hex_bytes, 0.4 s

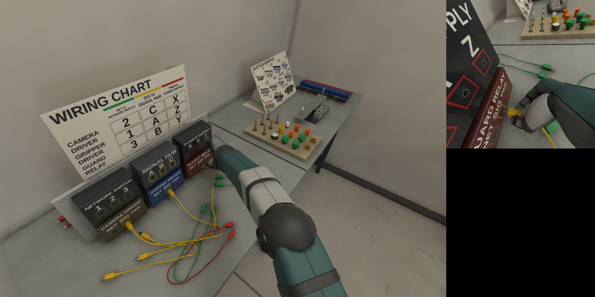R -68 657 623, -70 68 21, 65 47 60, 4, tips 14 33 124, 16 59 125, 6 46 62. Base. Head 46 41. Camera 710, 0 66 75, 100 0 0

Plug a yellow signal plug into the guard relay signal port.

7F17FE81080787995FFFF800800800800800800800800800800800800800800
